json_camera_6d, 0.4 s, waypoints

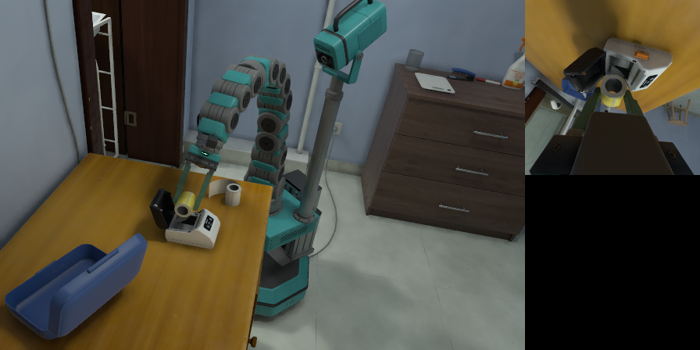R -189 68 1071, -34 93 -13, 93 35 11, 42. Camera 1539, 14 -82 -56
{"arm": {"position": [-0.189, 0.068, 1.071], "rotation": [-0.145, 0.084, 0.986, 0.929, 0.354, 0.106], "gripper": 0.042}}

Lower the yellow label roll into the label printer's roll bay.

{"arm": {"position": [-0.190, 0.070, 1.073], "rotation": [-0.146, 0.084, 0.986, 0.929, 0.355, 0.107], "gripper": 0.035}}
